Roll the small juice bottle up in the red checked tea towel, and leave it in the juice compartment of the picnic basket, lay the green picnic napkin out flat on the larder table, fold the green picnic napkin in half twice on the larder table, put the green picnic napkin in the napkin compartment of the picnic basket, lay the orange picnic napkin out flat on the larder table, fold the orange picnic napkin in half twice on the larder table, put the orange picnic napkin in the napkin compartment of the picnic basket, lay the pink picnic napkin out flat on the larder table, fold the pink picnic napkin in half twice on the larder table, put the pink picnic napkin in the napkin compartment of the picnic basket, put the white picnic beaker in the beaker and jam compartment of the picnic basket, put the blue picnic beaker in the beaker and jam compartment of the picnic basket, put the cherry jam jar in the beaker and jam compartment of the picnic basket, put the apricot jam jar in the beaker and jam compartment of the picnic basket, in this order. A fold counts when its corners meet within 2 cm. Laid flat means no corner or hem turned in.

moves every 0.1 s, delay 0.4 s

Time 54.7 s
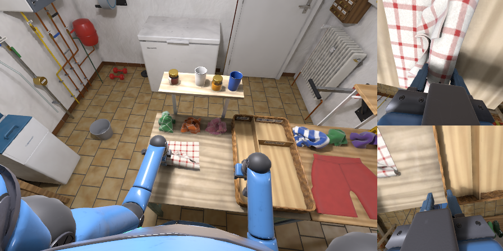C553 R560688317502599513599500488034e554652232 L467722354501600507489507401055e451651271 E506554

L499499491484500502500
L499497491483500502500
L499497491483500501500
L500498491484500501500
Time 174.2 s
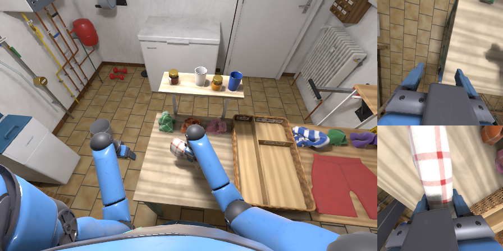C553 R510694347501600507560494580057e542647271 L422687343503598521599499489080e446653258 E506554

R538497501498516500500
R539497501499517500500
R539498501499517500500
R539498501499516501500
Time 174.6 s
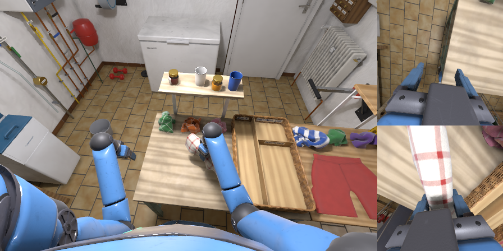C553 R529693348501600504579497561057e548648269 L422687343503598521599499489080e446653258 E506554

R540498502498516501500
R538498502499515500500
R535499502499514500500
R533500502499513500500
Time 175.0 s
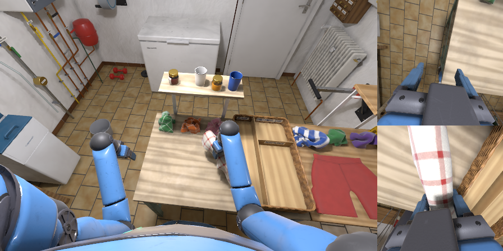C553 R544693348501600502591498541057e552649269 L422687343503598521599499489080e446652258 E506554

R532500502500511500500
R531501502500510500500
R530501503500510500500
R528500503500510499500
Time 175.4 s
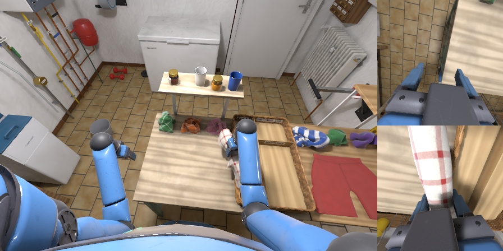C553 R561693349500600500598500519057e556648270 L422687343503598521599499489080e446653258 E506554

R526500502500510499500
R521500501500508500500
R516499501501505500500
R509499501501503500500
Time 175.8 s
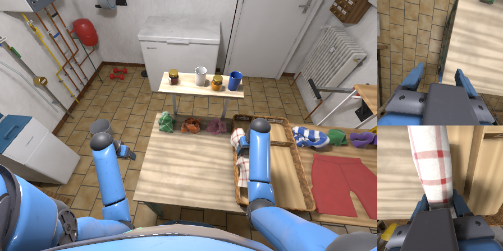C553 R576695350500600499600500500057e561647273 L422687343503598521599500489080e446653258 E506554

R504499501
R501498500
hold
hold
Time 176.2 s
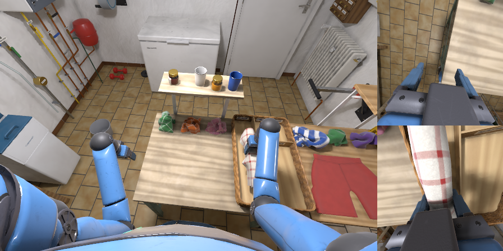C553 R585695351500600500599500490057e563646274 L422687343503598521599500489080e446653258 E506554

hold
hold
hold
R499497499
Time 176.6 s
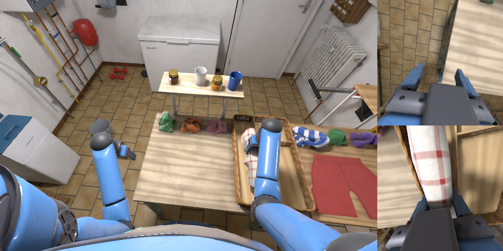C553 R586695351500600500599500489057e564646275 L422687343503598521599500489080e446652258 E506554

hold
hold
hold
hold
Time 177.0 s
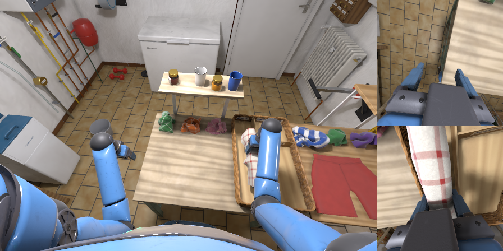C553 R586695351500600500599500489057e564646274 L422687343503598521599500489080e446653258 E506554

R500499500
R501500500
R501503500
R501507500
R501512499
R500515498
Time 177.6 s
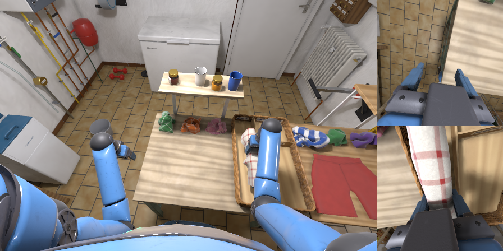C553 R586695351500600500599500489057e564646274 L422687343503598521599500489080e446652258 E506554

R500517498
R500518499
R500519499
R499518499
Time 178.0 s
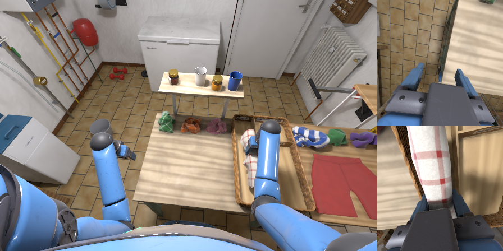C553 R586701351500600500599500489057e564647274 L422687343503598521599500489080e446653258 E506554

R499515499
R498513500
R497509501
R497506501
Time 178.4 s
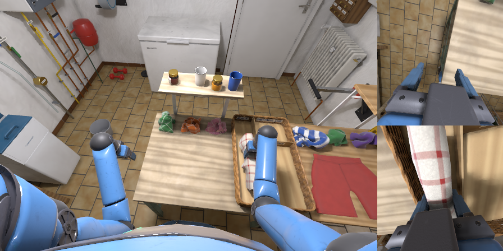C553 R586710350500600500599500489057e563647274 L422687343503598521599500489080e446653258 E506554

R496504500
R496504500
R496503500
R497502500
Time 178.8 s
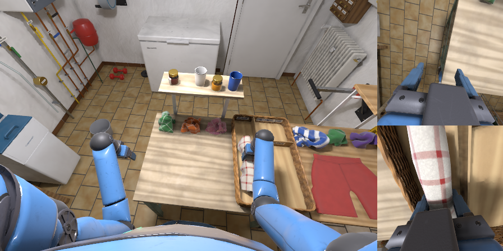C553 R585715351500600500599500489057e563646274 L422687343503598521599500489080e446653258 E506554

R498500500
R499499500
hold
hold
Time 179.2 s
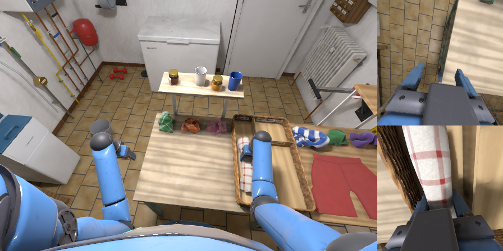C553 R584718351500600500599500489057e563646274 L422687343503598521599500489080e446653258 E506554

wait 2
R500498500
hold
R500500500
R499501500
R499501499
R499502499
R500504499
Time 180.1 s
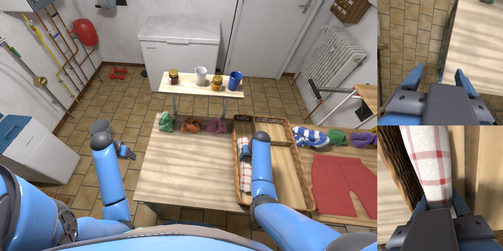C553 R583719351500600500599500489057e563646275 L422687343503598521599500489080e446652258 E506554

R500498500
hold
hold
hold
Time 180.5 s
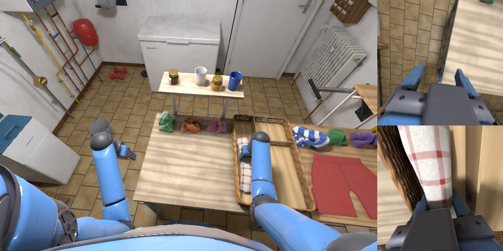C553 R583720351500600500599500489057e563646275 L422687343503598521599500489080e446653259 E506554

hold
hold
hold
hold
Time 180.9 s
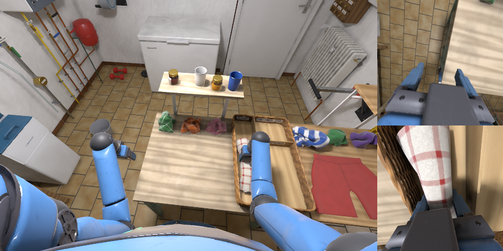C553 R583720351500600500599500489057e563646275 L422687343503598521599500489080e446653258 E506554

R500499499
R500500499
hold
R500500500
R500502500
R500504500
R500504500
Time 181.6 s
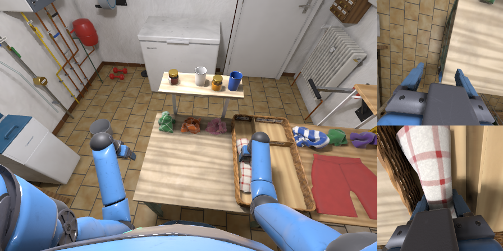C553 R583720351500600500599500489057e563646275 L422687343503598521599500489080e446652258 E506554

R500498500
hold
hold
hold
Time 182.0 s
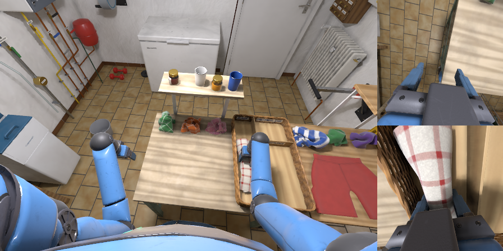C553 R583722351500600500599500489057e563646276 L422687343503598521599500489080e446653259 E506554

hold
hold
hold
R500500500
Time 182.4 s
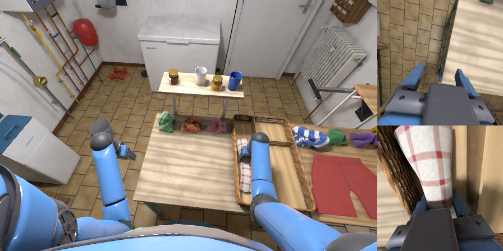C553 R583721351500600500599500489057e563646275 L422687343503598521599500489080e446653258 E506554

R500502500
hold
hold
hold
R500499500
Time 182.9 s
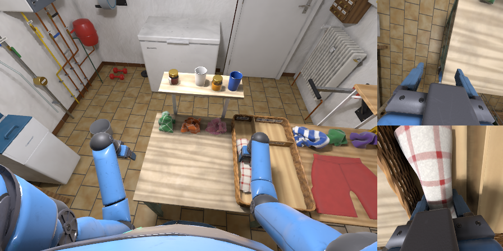C553 R583722351500600500599500489057e563646275 L422687343503598521599500489080e446653259 E506554

hold
hold
R500499500
R500498500
hold
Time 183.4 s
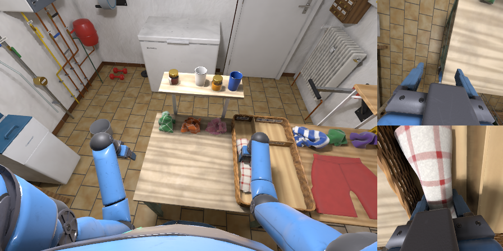C553 R583722351500600500599500489057e563646276 L422687343503598521599499489080e446653259 E506554

hold
hold
R500498500500500500514
R500500500
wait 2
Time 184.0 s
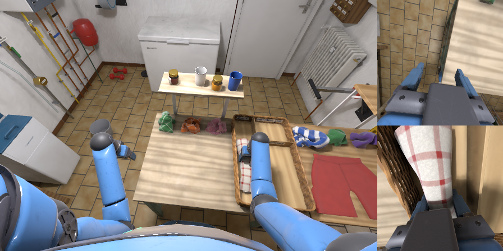C553 R583721351500600500599500489057e563646275 L422687343503598521599500489080e446653258 E506554

hold
R500500499
hold
hold
hold
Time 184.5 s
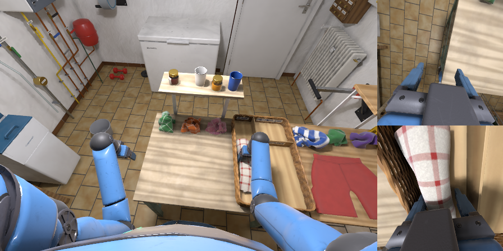C553 R583721352500600500599500489071e563646276 L422687343503598521599500489080e446653259 E506554

hold
R500502499
R500499499
R500493499
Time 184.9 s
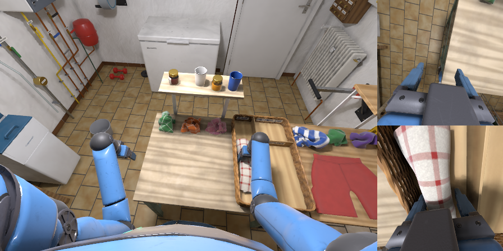C553 R583721351500600500599500489071e563646276 L422687343503598521599500489080e446653259 E506554

R500487500
R500482499
R500479500
R500480500
R500480500
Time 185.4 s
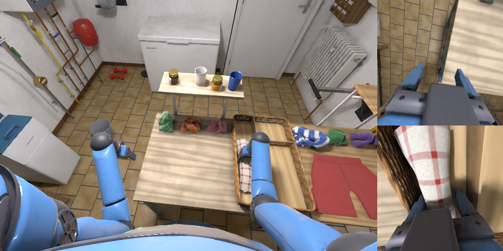C553 R583720351500600500599500489071e563646275 L422687343503598521599500489080e446652259 E506554

R500479500
R500479498
R500479497
R502481491501501500500
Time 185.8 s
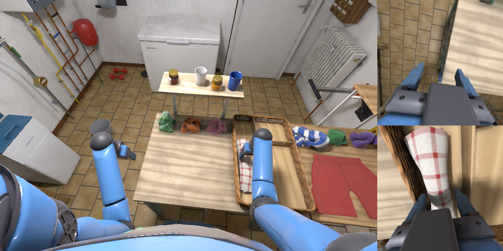C553 R583712351500600500599500489071e563647274 L422687343503598521599500489080e446653259 E506554

R504483484502501499500
R505486477503500499500
R507488470504500500500
R509489467505500500500
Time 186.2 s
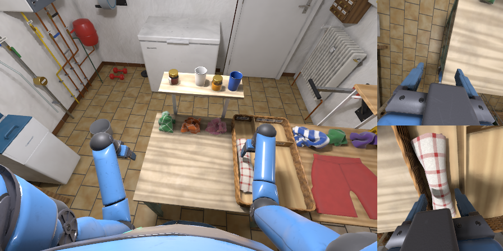C553 R583701350500600500599500489071e562648271 L422687343503598521599500489080e446653259 E506554

R509490468505500499500
R508490467505500499500
R507489466505500500500
R506490470504500500500
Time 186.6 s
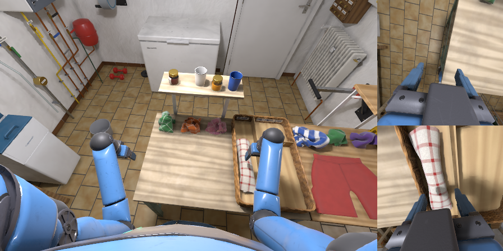C553 R586695339501600506599500488071e560651258 L422687343503598521599499489080e446653259 E506554

R505493477503500499500
R504496485
R502498493
R501499498500500500500
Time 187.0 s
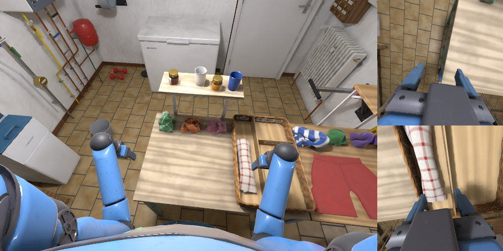C553 R589691326501599514599500488071e556652247 L422687343503598521599499489080e446653259 E506554

hold
hold
hold
L501500501500500500494
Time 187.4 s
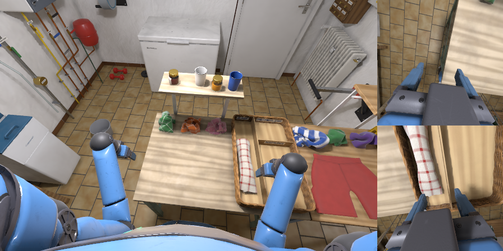C553 R591689319502599517599500489071e553653241 L422687344503598521599499489080e446653259 E506554

L502500503501500500500
L505500507503500500500
L510501513505500499494
L516502522507500499500
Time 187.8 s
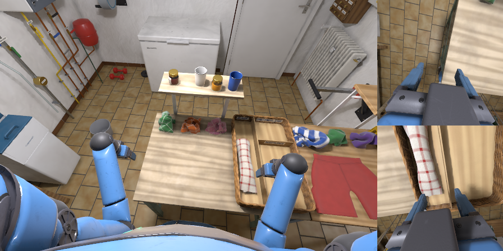C553 R591689319502599517599500489071e553653241 L423687344503598521599499489080e446653259 E506554

L520502529509500499494
L521502531510500499500
L522502532511500499500
L523502533512500499500
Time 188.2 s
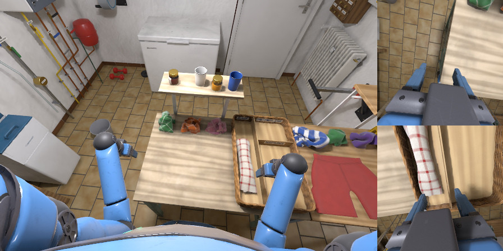C553 R591689319502599517599500489071e553653241 L427688350504596528599499489068e446653259 E506554

L523502534512500499500
L524502534512500499500
L525503534512500498503
L523503533511500498500
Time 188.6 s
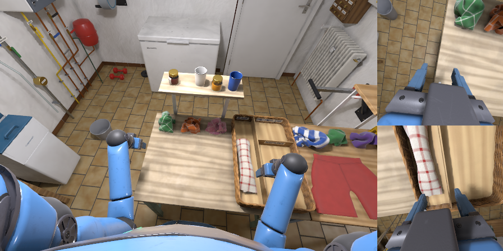C553 R591689319502599517599500489071e553653241 L437689364505590543599500488062e446652261 E506554

L521503531510500499500
L518505529509500499500
L516508528508500499495
L513511527507500499500
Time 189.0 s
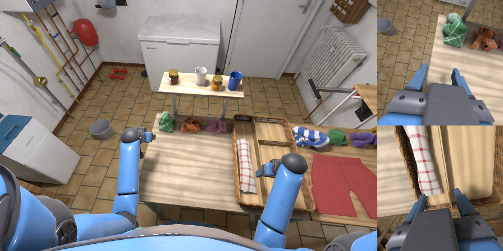C553 R591689319502599517599500489071e553653241 L447690377507583556599499489062e447652264 E506554

L512514526506500500500
L510515524505500500500
L509514522504500499500
L509514521504500499500
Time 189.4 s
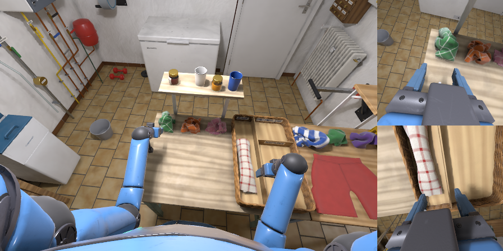C553 R591689319502599517599500489071e553653241 L455693390508575566599499489065e448651270 E506554

L510513521504500500500
L508510517504500500500
L505506512
L503503507501500500500
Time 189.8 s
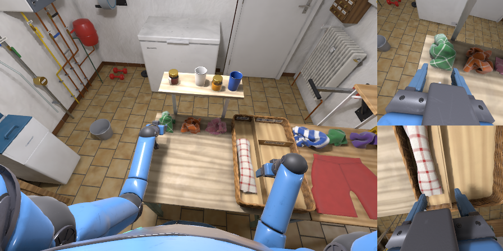C553 R591689318502599517599500489071e553653241 L460701401509570571599499489060e449649281 E506554

hold
L500500500
hold
hold
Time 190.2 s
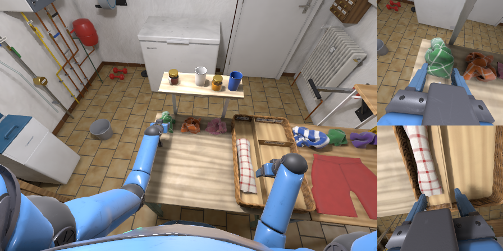C553 R591689318502599517599500489071e553653240 L463704407509567574599499489060e450647286 E506554

L500500500500500500516
hold
L500501500
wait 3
L500500501
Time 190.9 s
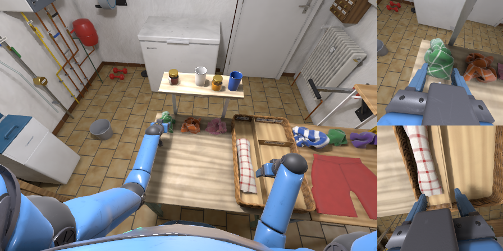C553 R591689318502599517599500489071e553653241 L463705407509567574599500489063e450647287 E506554

L500502503
L500504506
L501506509
L501508512
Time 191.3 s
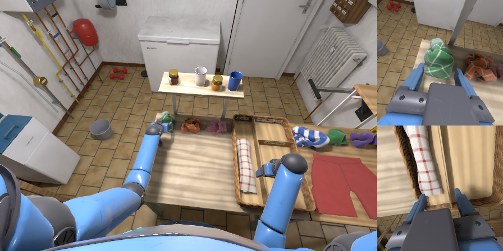C553 R591689319502599517599500489071e553653241 L463705408509567574599500489076e450647287 E506554

L501509514
L501510514
L501510513
L501509512
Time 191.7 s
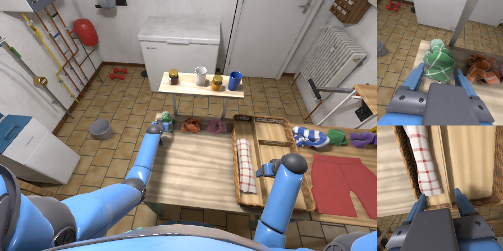C553 R591689319502599517599500489071e553653241 L463707411509567574599500489076e451645290 E506554

L501507510
L500505507
L500503504
hold
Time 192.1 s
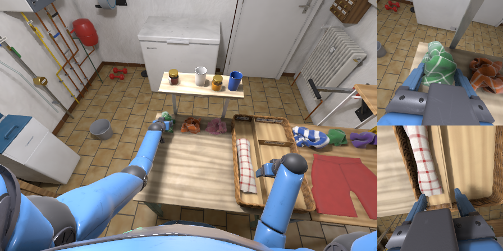C553 R591689318502599517599500489071e553653241 L464712417509567574599500489076e452640300 E506554

hold
hold
hold
L500500500500500500490
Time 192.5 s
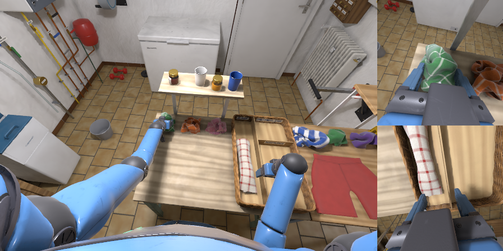C553 R591689318502599517599500489071e553653241 L464714420509567574599500489076e452636307 E506554

L500500500500500500490
L500500500500500500490
L500500500500500500490
L500499500500500500490
L500499500500500500490
L500500499500500500490
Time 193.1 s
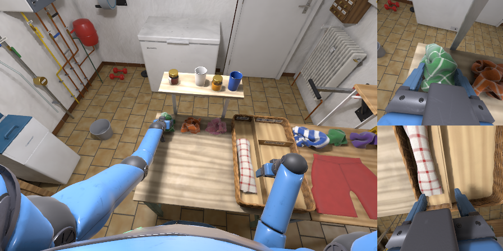C553 R591689319502599517599500489071e553653241 L464714420509567574599500489068e452636307 E506554

L500500500500500500490
L500500500500500500490
L500499500501500500490
L500499500500500500490
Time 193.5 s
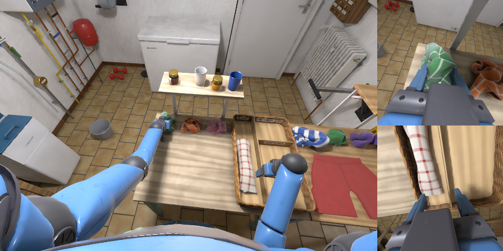C553 R591689319502599517599500489071e553653241 L464714420509567574599500489056e452636307 E506554

L500500500500500500490
L500500500500500500490
L500500499500500500490
L500499500500500500490
